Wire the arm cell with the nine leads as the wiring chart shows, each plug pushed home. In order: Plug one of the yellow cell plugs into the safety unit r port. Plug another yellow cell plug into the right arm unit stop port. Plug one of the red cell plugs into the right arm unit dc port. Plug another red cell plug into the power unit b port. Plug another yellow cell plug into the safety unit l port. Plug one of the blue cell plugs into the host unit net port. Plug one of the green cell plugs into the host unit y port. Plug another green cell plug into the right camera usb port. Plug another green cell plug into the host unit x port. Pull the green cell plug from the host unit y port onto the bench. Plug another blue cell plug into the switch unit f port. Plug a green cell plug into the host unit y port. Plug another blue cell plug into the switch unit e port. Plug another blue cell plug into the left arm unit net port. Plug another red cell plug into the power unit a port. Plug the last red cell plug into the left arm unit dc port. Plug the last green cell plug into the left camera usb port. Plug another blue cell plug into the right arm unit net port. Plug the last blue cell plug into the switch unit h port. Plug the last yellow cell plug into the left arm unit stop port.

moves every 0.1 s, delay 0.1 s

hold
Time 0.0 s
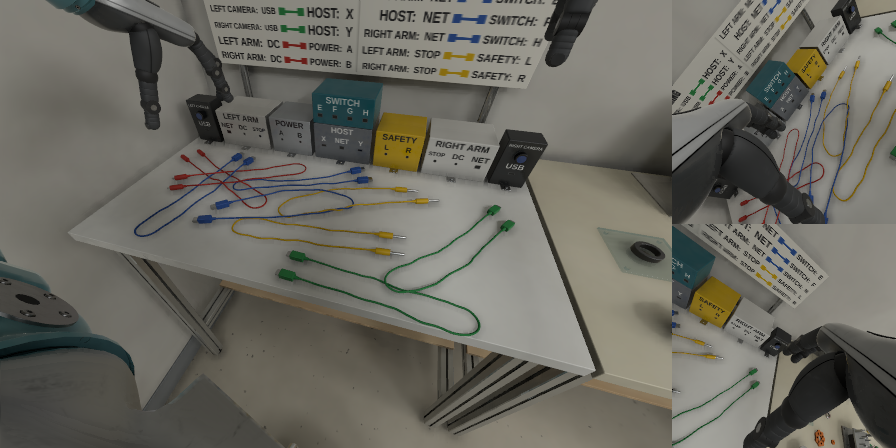C545 R555515325500600500554500584096t515488623i524605624m506606625e575512259 L449538346500600500446500416096t515512623i524395624m506394625e388540305 E533545

hold
Li501500500
Li502500500m501500500
Lm502500500
Li502500500
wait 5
Ri501500500
Ri502500500m501500500
Rm502500500
hold
hold
Ri501500500
hold
hold
R500497500 L500498500
R499491499e497492498 L499492499e499491498
R499483498e495486497 L499484498e497482496
R498477497e492481497 L499477498e495472493
R499473499e489478497 L500473499501500500500e494464490
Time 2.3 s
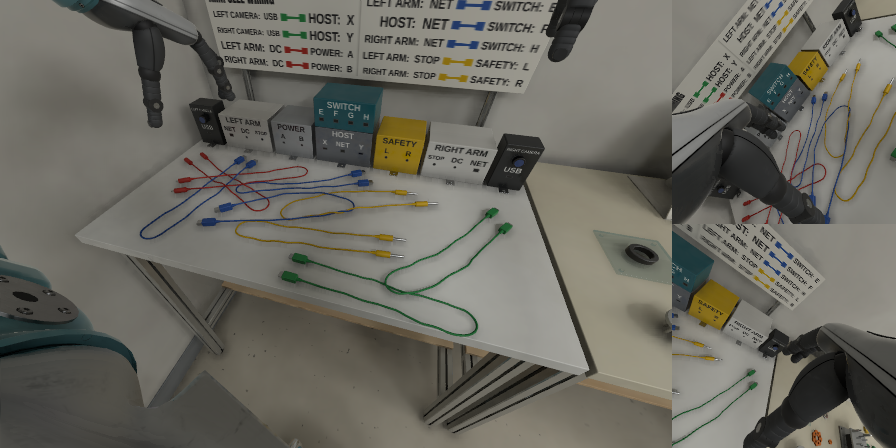C545 R556514326500600500554500584096t515488623i524605624m506606625e574514260 L450538347500600500446500416096t515512623i524395624m506394625e389541306 E533545

R500471501e487475496 L500470500e492457486
R500473501501500499500e488476496 L500472500e493459487
R500480500e492483497 L500480500e495470492
R501483500500500500500e494485498 L501483501e496476493
R501481501e493482497 L500480501e496471492
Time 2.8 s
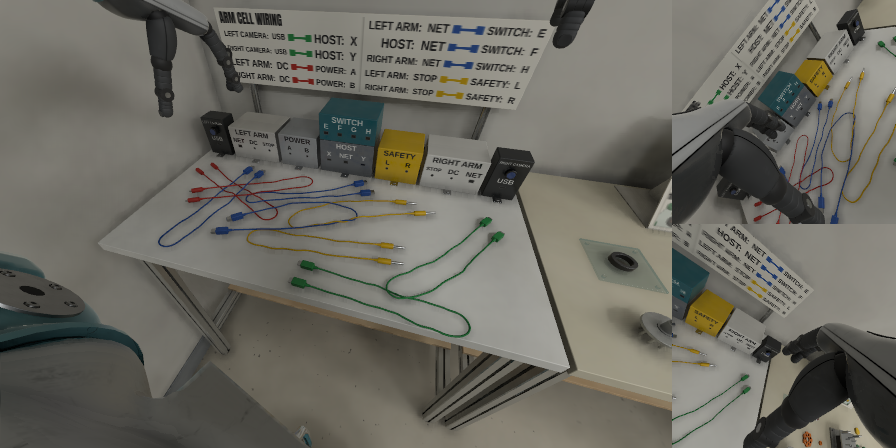C545 R558512330501600501554499584096t515488623i524605624m506606625e571513262 L452536351500600501446500416096t515512623i524395624m506394625e388532304 E533545

R500479500e492480497 L500479500e496467490
R500481500e492481498 L500480500e496469491
R500483501e493483498 L501482501e497471492
R501486502e493486499 L501485502e497475495
R501491502500500500500e495493501 L501491501499500500500e498483497
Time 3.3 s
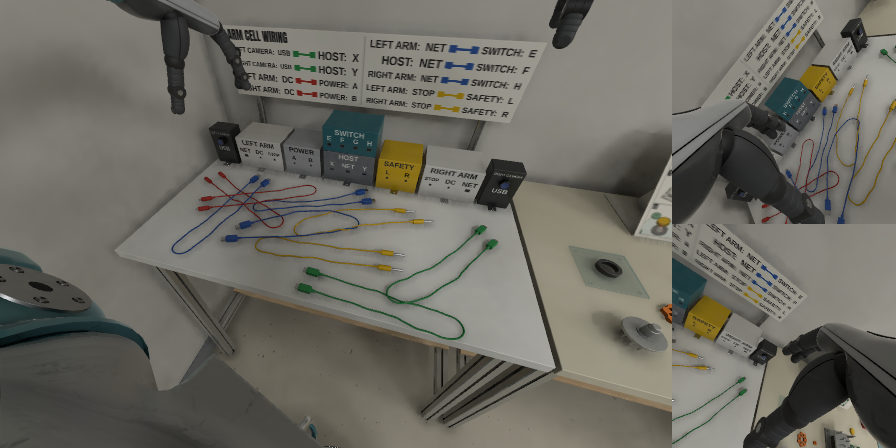C545 R560513334500600500554500584096t515488623i524605624m506606625e569514264 L454537355500600501446500416096t515512623i524395624m506394625e388527302 E533545

Re497499502 L500497501e499492499
L500501501e500499500
Le499502499
hold
R499499499
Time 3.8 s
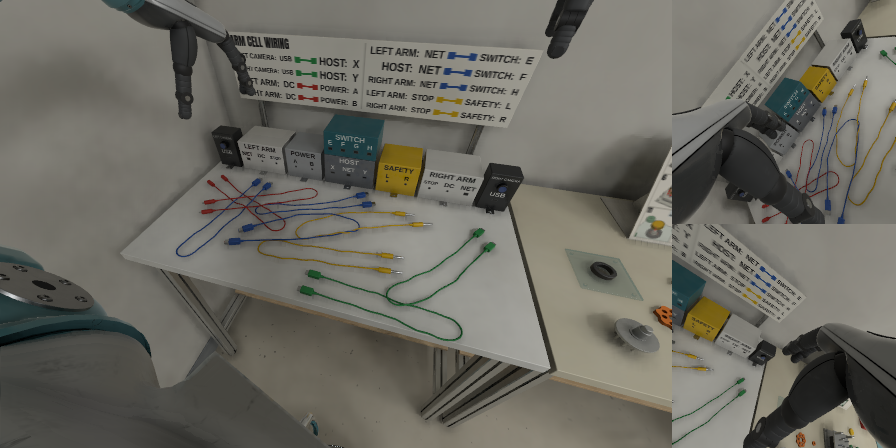C545 R561515335500600500554500584096t515488623i524605624m506606625e568516265 L455539356500600500446500416096t515512623i524395624m506394625e388526302 E533545

B502501501
B508505505
B518511512
B528517518
B536523524
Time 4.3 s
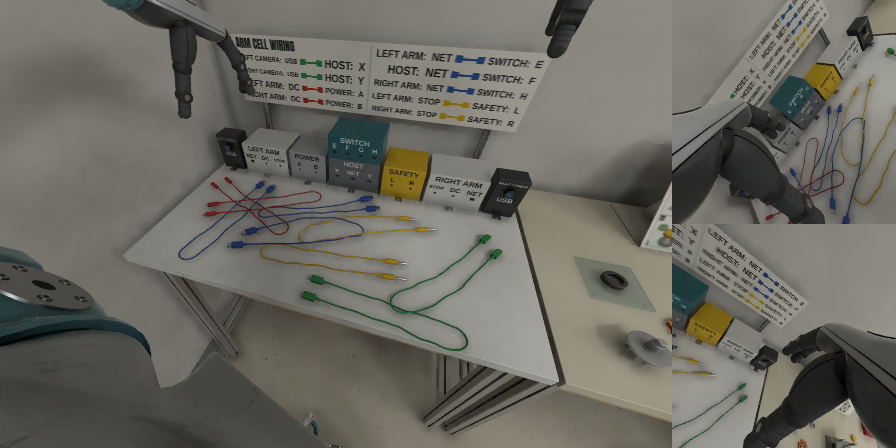C545 R561515335500600501554500584096t515488623i524605624m506606625e569517264 L455539356500600500446500416096t515512623i524395624m506394625e388526302 E533545

B543528528
B549531532
B552533534
B554534536
L500500500 B554535536
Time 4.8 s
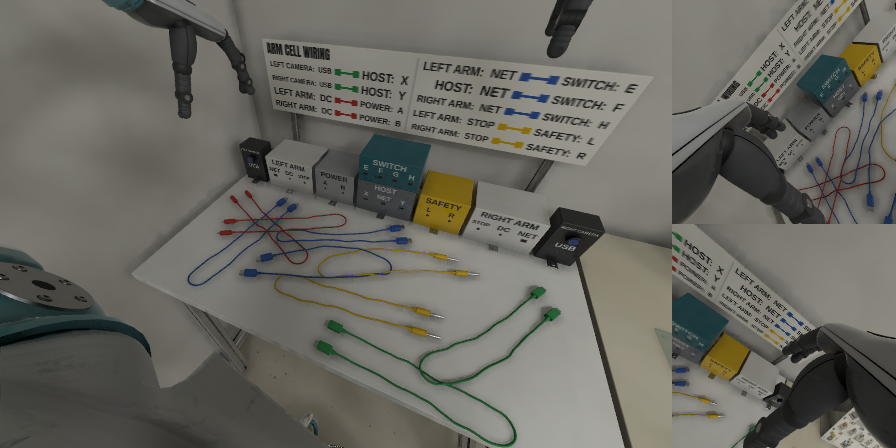C545 R561516335500600500554500584096t515488623i524605624m506606625e569516261 L455539356500600500446500416096t515512623i524395624m506394625e389526300 E533545

B552534534
B548531531
B542527528
B535522524
B528517519
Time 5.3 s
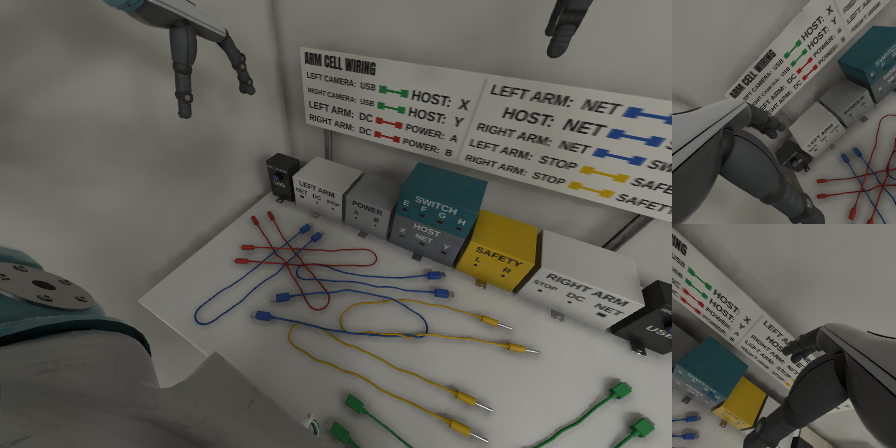C545 R561516335500600500554500584096t515488623i524605624m506606625e568516262 L455539356500600500446500416096t515512623i524395624m506394625e388525300 E533545

B519511513
B509505506
hold
hold
hold
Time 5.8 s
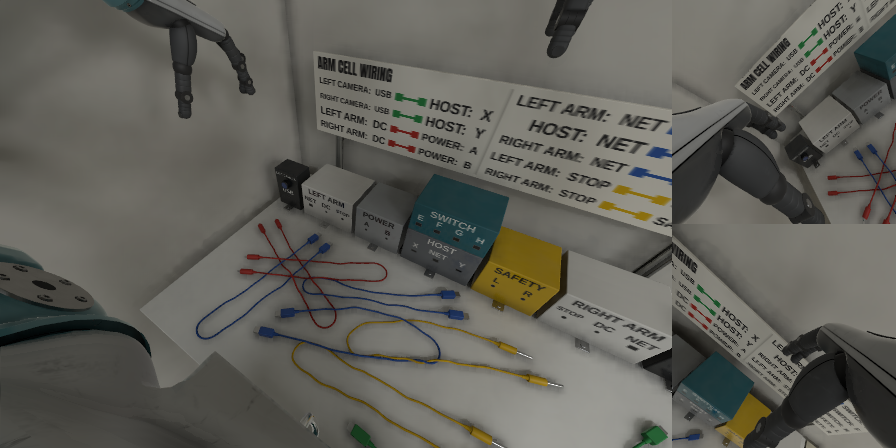C545 R561515335500600500554500584096t515488623i524605624m506606625e568516266 L455539356500600500446500416096t515512623i524395624m506394625e388525302 E533545

hold
hold
hold
hold
hold
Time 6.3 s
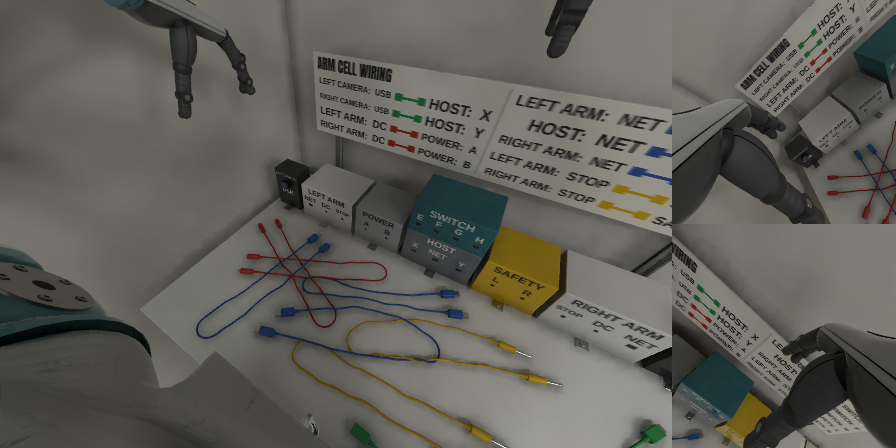C545 R561515335500600500554500584096t515488623i524605624m506606625e568516266 L455539356500600500446500416096t515512623i524395624m506394625e388525302 E533545

hold
E488504
E461512
E429522
E404530
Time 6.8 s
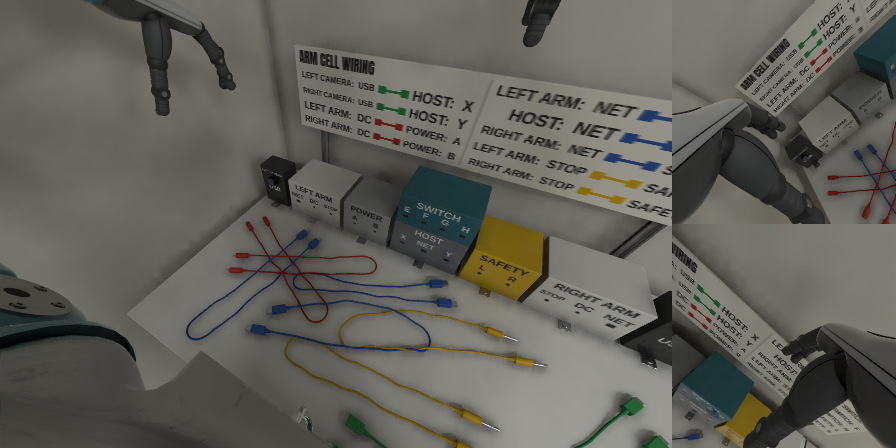C547 R551515341500600500546500589096t515488623i524605624m506606625e565516272 L444538352500600500453500411096t515512623i524395624m506394625e382525292 E527547

E397532
E411528
E442519
hold
hold
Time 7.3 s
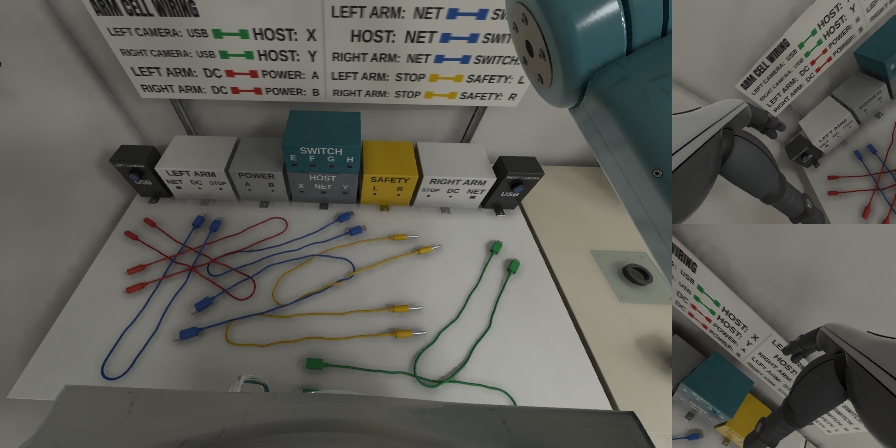C555 R496512353500600500501500600096t515488623i524605624m506606625e539513298 L395535315500600500498500400096t515512623i524395624m506394625e366522234 E501555

hold
hold
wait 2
R509507496500499500500t500502501i500495501m500498500e517507508 L501506500500501500500t500498501i500505501m500502500
R519516492500497500500t500507501i500489501m500492500e539514514 L503512499500503500500t500493501i500511501m500508500
R530525489500495500500t500512501i500486501m500488500e555519516 L506518499500506500500t500488501i500514501m500512500
